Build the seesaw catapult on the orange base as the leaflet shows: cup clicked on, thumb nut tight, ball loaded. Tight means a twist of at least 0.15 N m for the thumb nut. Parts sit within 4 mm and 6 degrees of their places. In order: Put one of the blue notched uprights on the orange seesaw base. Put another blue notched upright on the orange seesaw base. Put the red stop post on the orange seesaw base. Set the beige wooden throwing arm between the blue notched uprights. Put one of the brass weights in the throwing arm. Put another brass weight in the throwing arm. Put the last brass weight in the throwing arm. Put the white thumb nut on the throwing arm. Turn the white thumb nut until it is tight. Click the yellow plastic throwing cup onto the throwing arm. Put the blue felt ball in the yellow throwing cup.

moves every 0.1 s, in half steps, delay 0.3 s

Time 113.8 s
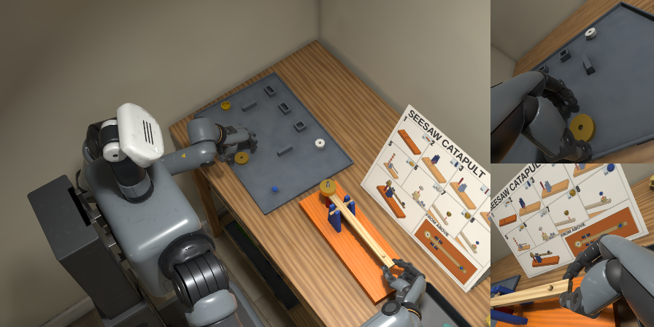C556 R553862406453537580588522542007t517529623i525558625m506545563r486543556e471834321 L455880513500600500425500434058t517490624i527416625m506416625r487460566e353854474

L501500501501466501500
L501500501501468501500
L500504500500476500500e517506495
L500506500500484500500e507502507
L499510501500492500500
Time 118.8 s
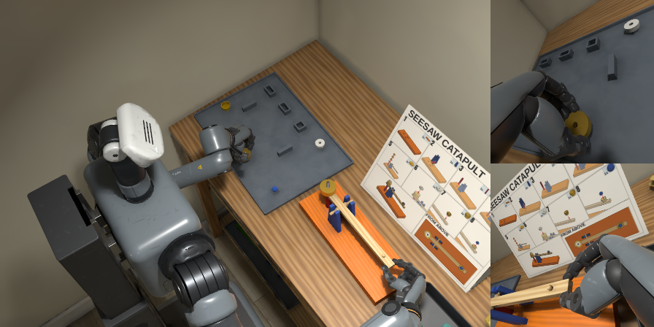C556 R553862406453537580588522542007t517529623i525558625m506545563r486543556e471834321 L459877512500600500454500411036t517482624i526430624m506430625r487458557e365860468

L543482489500530500500
L543482489500530500500
L541480491500530500500
L541480491499530499500
L543480489499530499500
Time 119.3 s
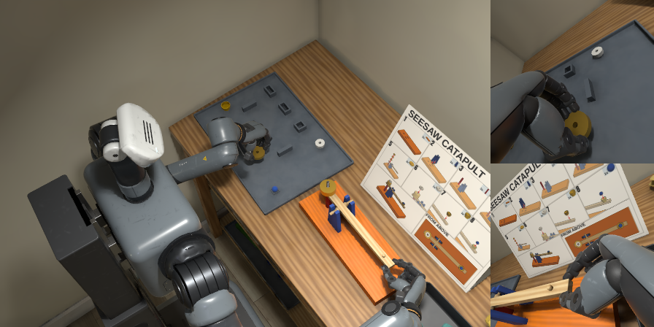C556 R553862406453537580588522542007t517529623i525558625m506545563r486543556e471834321 L470872509499600500431500428036t517482624i526430624m506430625r487458557e372861478

L541476485500528500500
L541472479500528500500
L543464467499530499500
L546454455499530499500
L546450450500528500500
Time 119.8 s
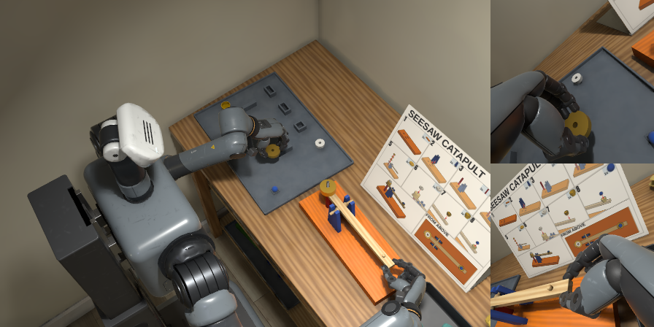C556 R553862406453537580588522542007t517529623i525558625m506545563r486543556e471834321 L482867506499600500413499450036t517482624i526430624m506430625r487458557e382861486

L544450445500528500500
L544452445499528499500
L544452445499528499500
L544450445500530500500e566472528
L546448447500530500500e565464538
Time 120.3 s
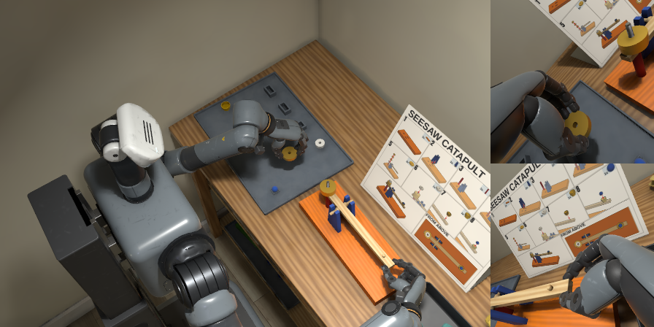C556 R553862406453537580588522542007t517529623i525558625m506545563r486543556e471834321 L494855494499600501403499476036t517482624i526430624m506430625r487458557e398859491

L543454450500526500500e563466522
L542460448499522499500e558468519
L539476445499516499500e546468519
L535492447e537476506
L532502449499502499500e528482503
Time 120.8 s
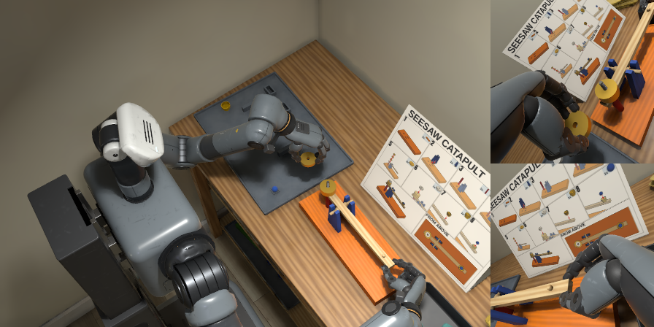C556 R553862406453537580588522542007t517529623i525558625m506545563r486543556e471834321 L507842479499600501400499503036t517482624i526430624m506430625r487458557e417851497

L527508456e521482507
L516516473e508492506
L506520489
L500516497
L499508501
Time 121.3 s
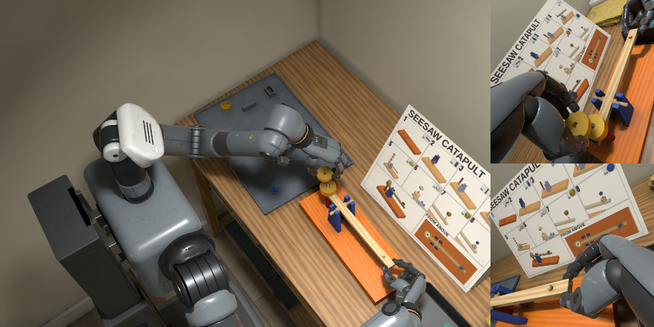C556 R553862406453537580588522542007t517529623i525558625m506545563r486543556e471834321 L517840465499600501401499511036t517482624i526430624m506430625r487458557e427844500

L499504501
hold
hold
hold
L500500500
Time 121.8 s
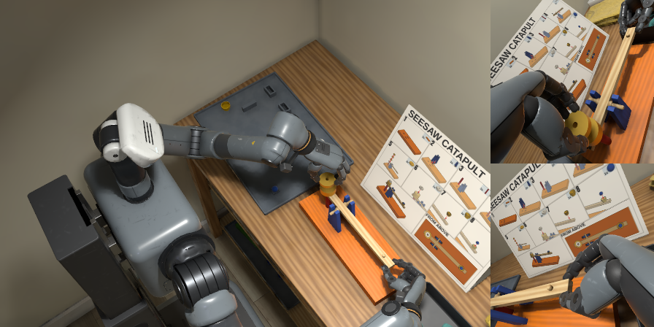C556 R553862406453537580588522542007t517529623i525558625m506545563r486543556e471834321 L518844463500600500401500511036t517482624i526430624m506430625r487458557e426845500

L503500500
L503502500
L500502500
L500504500
L500504500
L500504500
L499504499
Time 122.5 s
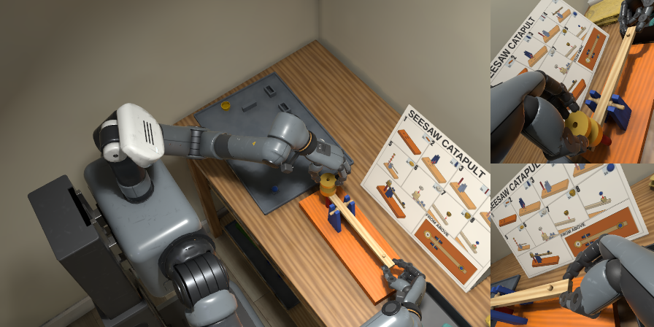C556 R553862406453537580588522542007t517529623i525558625m506545563r486543556e471834321 L518844463500600500401500511036t517482624i526430624m506430625r487458557e426845500

hold
L499500501
hold
hold
hold
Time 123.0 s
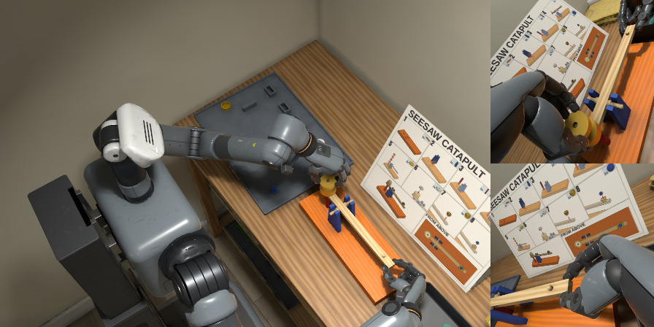C556 R553862406453537580588522542007t517529623i525558625m506545563r486543556e471834321 L518846463500600500401500511036t517482624i526430624m506430625r487458557e425845500

L499502499
L499504499
L500508500
L500512500
L499514501
L499512501
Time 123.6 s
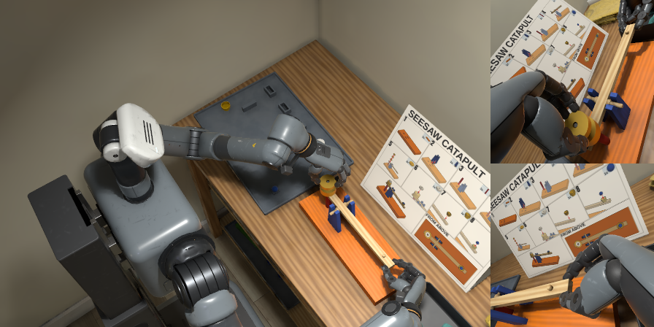C556 R553862406453537580588522542007t517529623i525558625m506545563r486543556e471834321 L518846463500600500401500511036t517482624i526430624m506430625r487458557e425846500

L500508500
L500504500
hold
L499500499
hold
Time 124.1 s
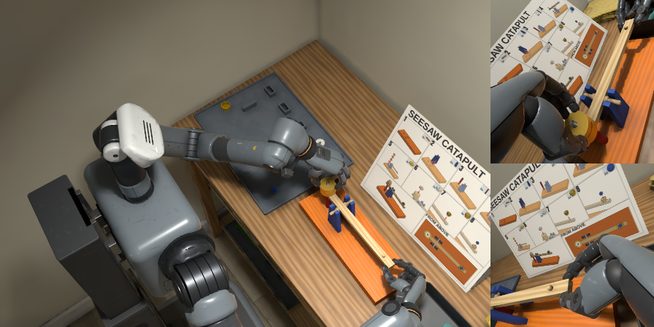C556 R553862406453537580588522542007t517529623i525558625m506545563r486543556e471834321 L518850463500600500401500511036t517482624i526430624m506430625r487458557e423847500

hold
Lt501488498i500506499m500507498r500499500
Lt500496500i500502500m500502500
Lt500501500i500499500m500499500r500501500
Lt500501500i500499500m500499500r500501500
Lt500501500i500498500m500498500
L500500500t500502500i500498500m500498500
Lt500505500i501493500m500493500r500500502
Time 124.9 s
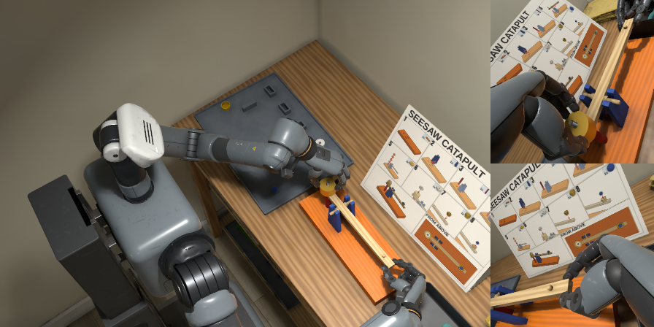C556 R553862406453537580588522542007t517529623i525558625m506545563r486543556e471834321 L518850463500600500401500511038t517484624i526429625m506429625r486458557e423847500

Lt500507500i501491500m500490499r500501505
Lt500504500m500492499r500502506
Lt500500499r500501506
Lt500498500m500499500r500500505
hold
hold
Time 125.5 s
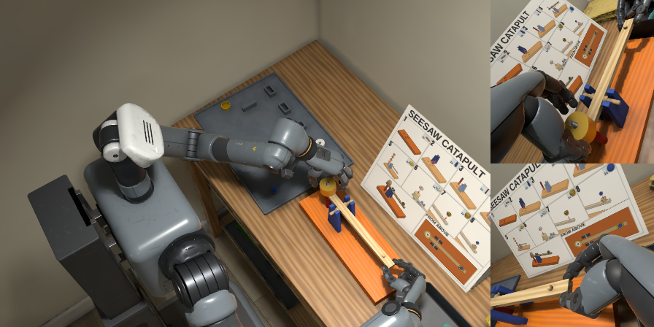C556 R553862406453537580588522542007t517529623i525558625m506545563r486543556e471834321 L518850463500600500401500511055t517490624i527419625m506419625r487460561e423847500

hold
L500492500
L500484500
L500474500
L500466503
L496466516
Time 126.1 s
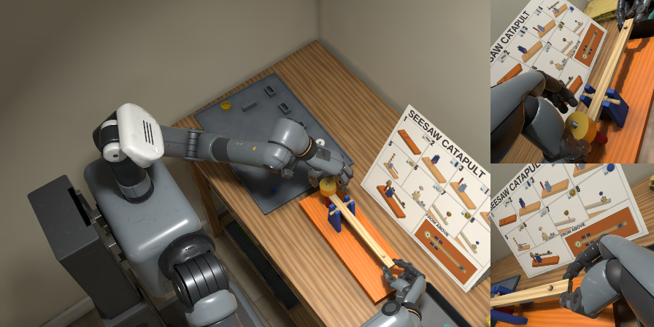C556 R553862406453537580588522542007t517529623i525558625m506545563r486543556e471834321 L518849463500600500401500511054t517488624i527418625m506418625r487460566e423846500

L491472528
L487484544
L482494551
L485498542
L490498527
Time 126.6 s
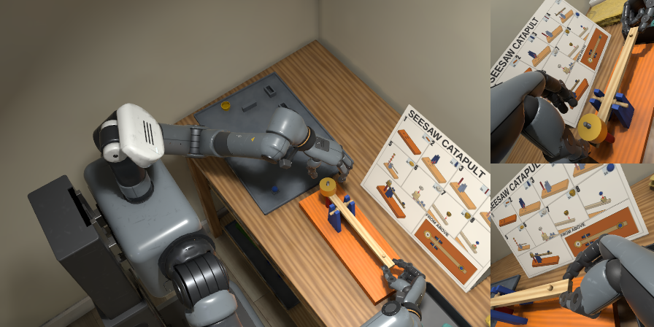C556 R553862406453537580588522542007t517529623i525558625m506545563r486543556e471834321 L517842466500600500401500511054t517488624i527418625m506418625r487460566e426844501

L496500513
hold
hold
hold
L500506511t500495500i500505500m500505500
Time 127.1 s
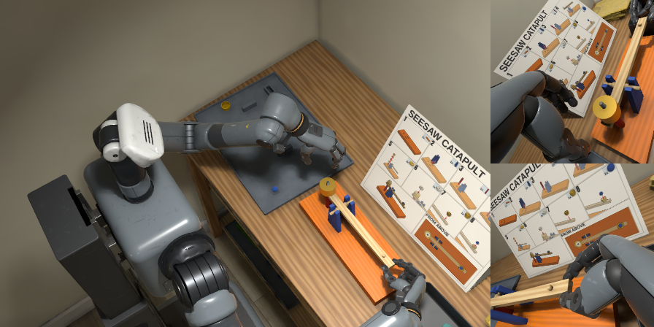C556 R553862406453537580588522542007t517529623i525558625m506545563r486543556e471834321 L514841475500600500401500511054t517488624i527418625m506418625r487460566e421845505

L501514524500502500500
L502526542500504500500m500505500
L502536562500504500500m500501500
L503544572500506500500t500493499i500504499m500503499r500500499
L503548575500506500500t500499500i500501500m500501500r500500501
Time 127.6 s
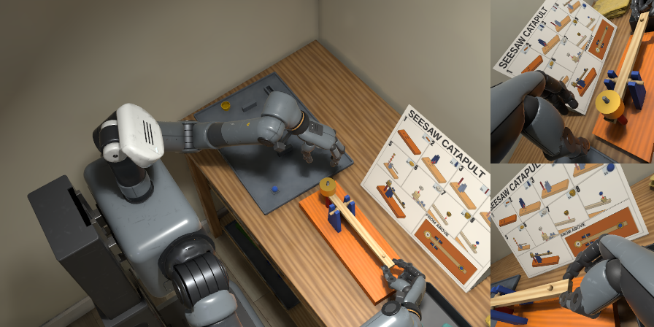C556 R553862406453537580588522542007t517529623i525558625m506545563r486543556e471834321 L514843479500600500401500512046t517484624i526423625m506422625r487460566e420845505

Rt505515496i499484493 L503548575500506500500t500493499i500504500m500504500r500500499
L503546575501506499500t500502500i500499500m500500501r500500501
L503546575501504499500m500499500
L502546574500504500500i500498500
L501546572500506500500
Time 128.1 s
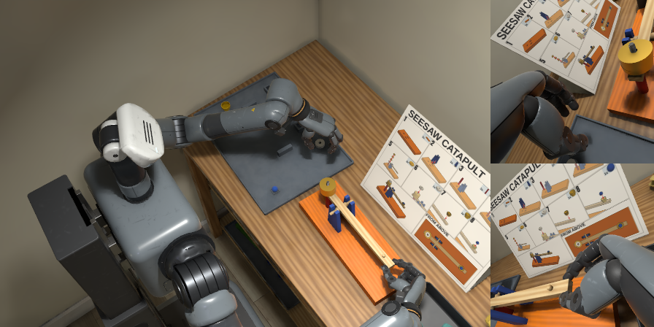C556 R553862406453537580588522542007t517528623i524558625m506545563r486543556e471834321 L515855499499600500402499518036t517479623i526426624m506426624r487460566e412845510

L502546565500506500500
L501544547
L501544527
L500544511
L500544503
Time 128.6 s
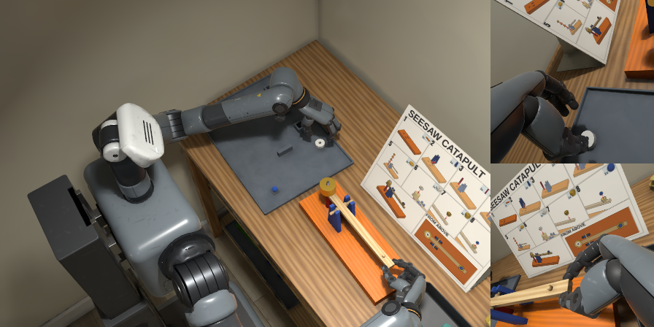C556 R553862406453537580588522542007t517528624i524558625m506545563r486543556e471834321 L516868518499600500403499523041t517482623i526424624m506424624r487460567e408844514

L500542500
L501536499
L499528499
L499518499
L499510501500502500500
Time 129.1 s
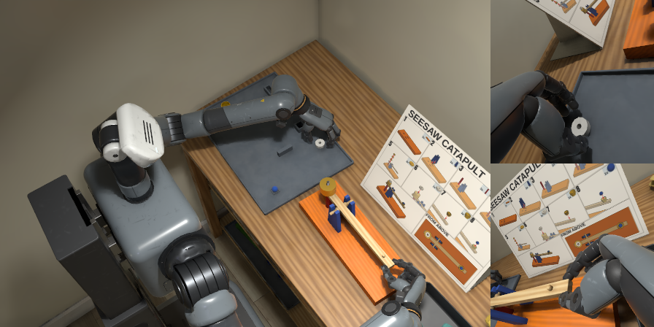C556 R553862406453537580588522542007t517528624i524558625m506545563r486543556e471834321 L516880521499600500403499523042t517482623i526424624m506424624r487460567e407845513

L500504500
L500500500
L500500500
hold
hold
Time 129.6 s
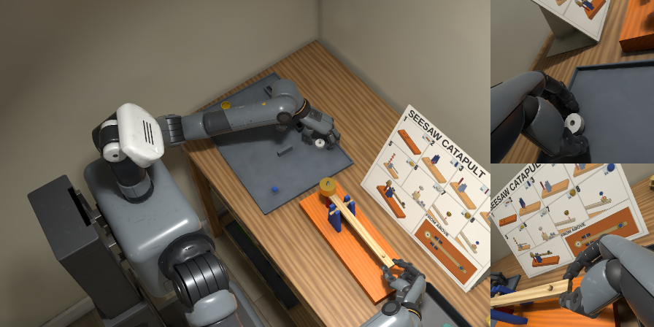C556 R553862406453537580588522542007t517528624i524558625m506545563r486543556e471834321 L516884520499600500403499523042t517482623i526424624m506424624r487460567e406846512

Lt500497500i500502500m500502500
Lt500495500i500504500m500505500
Lt500495500i500504500
Rt504516495i499485494 Lt500496500i500504500m500505500
Lt500497500i500504500m500505500
Lt500497500i500504500m500505500
Lt500497500i500504500m500505500
Lt500496500i500504500m500505500
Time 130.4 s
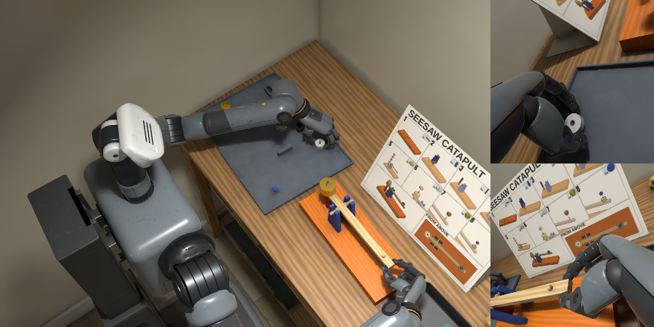C556 R553862406453537580588522542007t517528624i524558625m506545563r486543556e471834321 L516884521500600500403499523032t517477623i526429624m506429624r487460567e406846512

Lt500501500i500504500m500499500
Li500504500
Lt500496499i500500499m500503499
Lt501491499i500501500m500505499r500500498
Lr500500497
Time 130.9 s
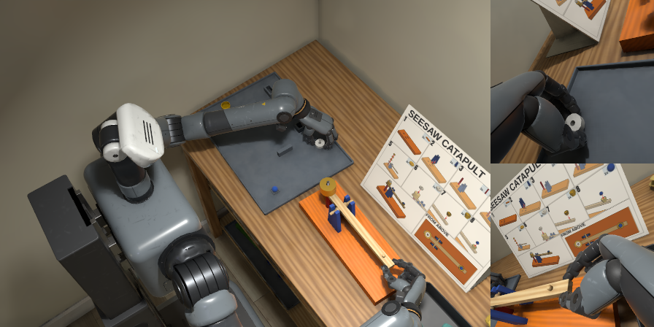C556 R553862406453537580588522542007t517528623i524558625m506545563r486543556e471834321 L516884521500600500403499523025t517475624i525434625m506434625r487460567e406846512

Lt500493499i500502500r500500497
Li500503499m500505499r500500497
Lt500493498r500500497
Li500503499m500505498r500500497
L500500503t500492498r500500497
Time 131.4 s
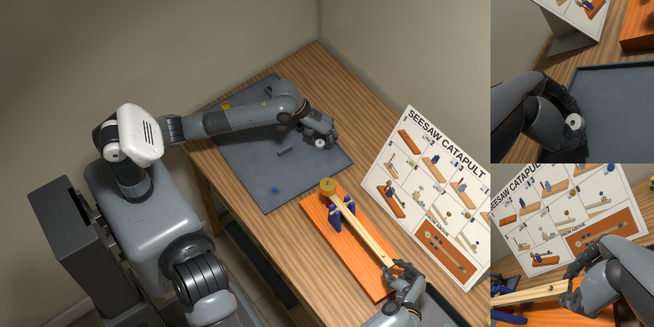C556 R553862406453537580588522542007t517528623i524558625m506545563r486543556e471834321 L516884521500600500403499523023t517474624i525434625m506434625r487460564e406846512

Lr500500497
hold
Li500503499r500499498
Lt501491498
Lr500499499
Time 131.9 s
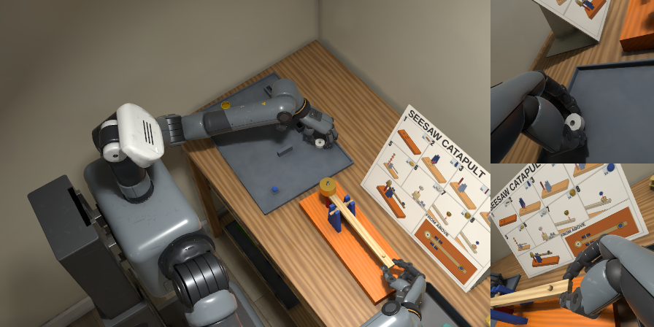C556 R553862406453537580588522542007t517528623i524558625m506545563r486543556e471834321 L516884521500600500403499524023t517474623i525435624m506435625r487459559e406846512

Lm500505498r500499499
Lr500499499
Li500504499
Lt500490498
Lm500506498
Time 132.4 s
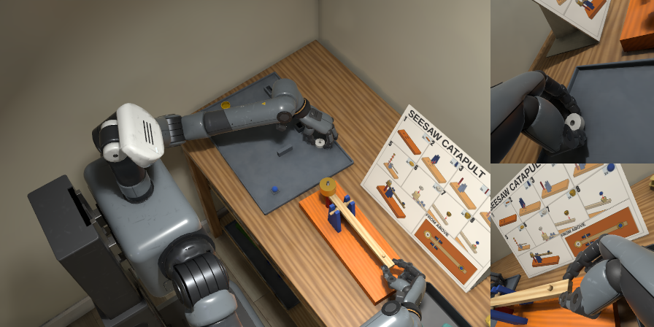C556 R553862406453537580588522542007t517528623i524558625m506545563r486543556e471834321 L516884521500600500403499523023t517474623i525435624m506435625r487458557e406846512

L500496500
L500492500
L500486500t501490498
L500480500
L499474499
L499468496500498500500
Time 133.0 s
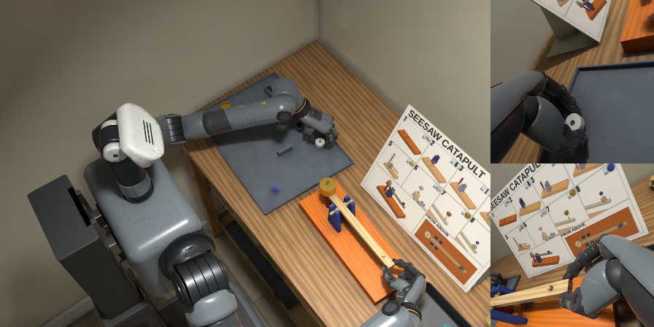C556 R553862406453537580588522542007t517528623i524558625m506545563r486543556e471834321 L516883521499600500403499523022t517473623i525435624m506435625r486457557e407846512

Rt503516495 L497456489500494500500
L495444480500492500500
L493434473500492500500
L493428470500490500500
L493426470500488500500
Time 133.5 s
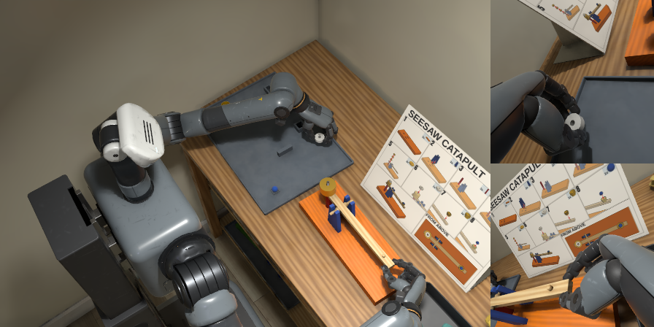C556 R553862406453537580588522542007t517528623i524558625m506545563r486543556e471834321 L515873519500600500402500521022t517473624i525435624m506435625r486457557e407845513

L493428470500490500500
L492430472499490501500
L493434473499490501500
L495450480500494500500
L496470487500496500500
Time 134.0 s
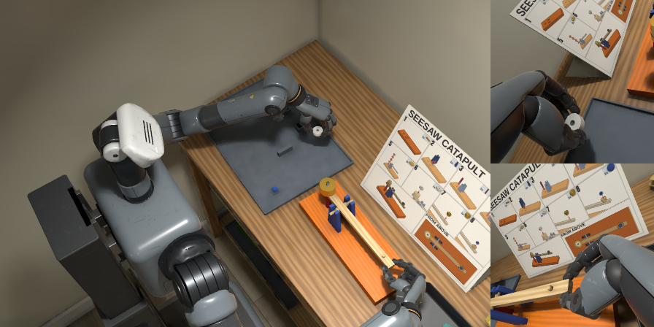C556 R553862406453537580588522542007t517528623i524558625m506545563r486543556e471834321 L514854511500600501401500511022t517473624i525435624m506435625r486457557e408844514

L499486496
L500496500
L500500500
hold
hold
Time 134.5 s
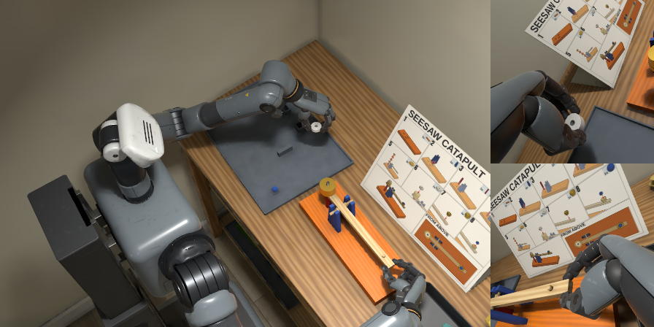C556 R553862406453537580588522542007t517528623i524558625m506545563r486543556e471834321 L513844507500600500400500506022t517473624i525435624m506435625r486457557e412842515

L501498496
L507494482500498500500
L513486462500496500500e517488503
L518480444500492500500e524478510
L521476430500490500500e532470513
L519474417500488500500e539464515
L518474410500484500500e544456516
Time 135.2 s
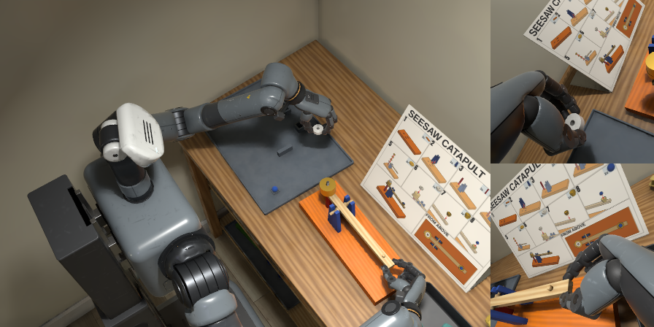C556 R553862406453537580588522542007t517528623i524558625m506545563r486543556e471834321 L514843503500600500400500505022t517473624i525435624m506435625r486457557e414841515

L512478407500480500500e548448515
L507482410500476500500e551440512
L502488417499470499500e552434511
L498494426499466499500e552430505
L496500439499462501500e552426499
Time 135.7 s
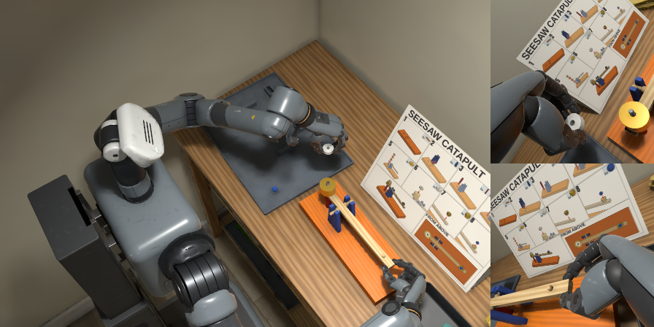C556 R553862406453537580588522542007t517528623i524558625m506545563r486543556e471834321 L519836480500600501400500490022t517473624i525435624m506435625r486457557e425830519

L495504452499460501500e550426494
L495506466499458499500e543426492
L495506480499456499500e537428489
L494506494499456501500e531434486
L496506504499458501500e524438488
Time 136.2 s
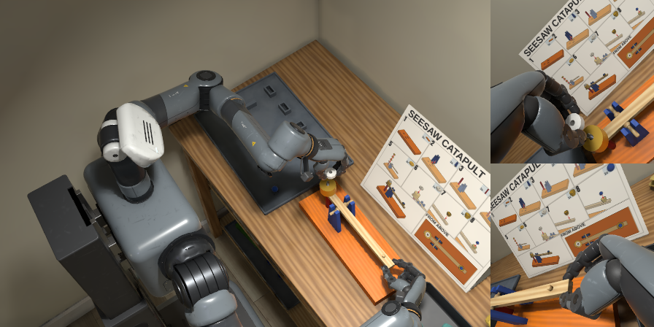C556 R553862406453537580588522542007t517528623i524558625m506545563r486543556e471834321 L519835461499600501409500458022t517473624i525435624m506435625r486457557e440810519

L498502513500462500500e519446487
L500500517500466500500e514454489
L500498517500472500500e510458493
L500498514500482500500e507474496
L500496508500492500500e503486500
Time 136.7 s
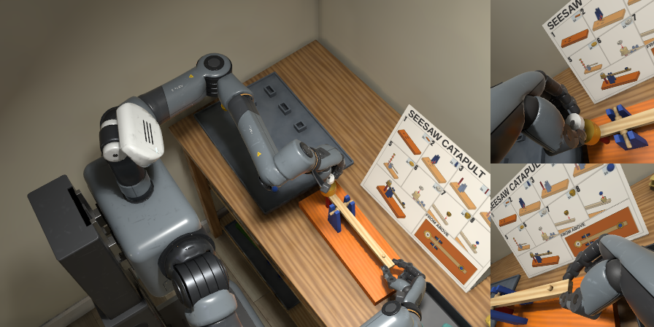C556 R553862406453537580588522542007t517528623i524558625m506545563r486543556e471834321 L518837460499600500433500426022t517473624i525435624m506435625r486457557e448792516

Le503496500
hold
hold
hold
L499504499e501494501
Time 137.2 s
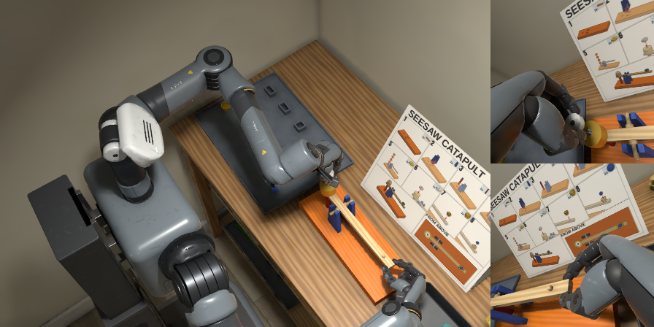C556 R553862406453537580588522542007t517528623i524558625m506545563r486543556e471834321 L518837463500600500445500416022t517473624i525435624m506435625r486457557e449786515

L499508499e501488501
L500512500e501486501
L500518500e501488496
L500520500
L500520500
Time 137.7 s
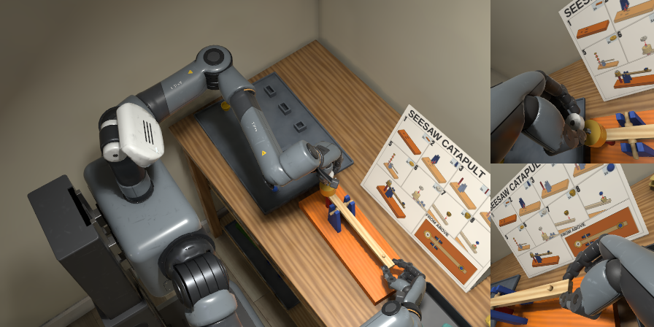C556 R553862406453537580588522542007t517528623i524558625m506545563r486543556e471834321 L518838463500600500445500417022t517473624i525435624m506435625r486457557e449785515

L500512500
L497510500
hold
L500502500
Rt505516496
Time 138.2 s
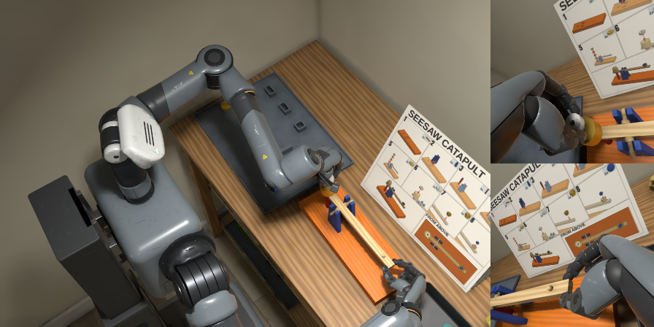C556 R553862406453537580588522542007t517528623i524558625m506545563r486543556e471835321 L518842463500600500445500417022t517473624i525435624m506435625r486457557e449785515

hold
hold
hold
L499500501501500501500
L500502503
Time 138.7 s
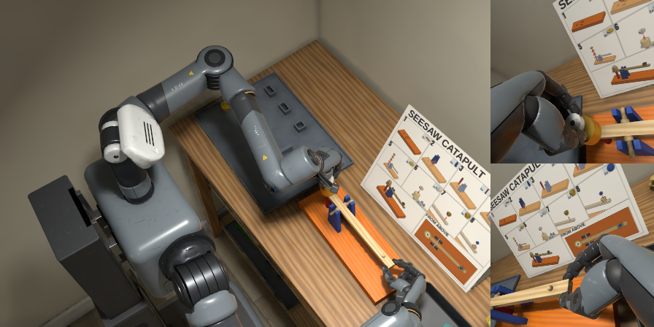C556 R553862406453537580588522542007t517528623i524558625m506545563r486543556e471835321 L518843463500600500445500417022t517473624i525435624m506435625r486457557e449785515

L500504503500500503500
L499506501
L499506501
L500504500
L500504500
hold
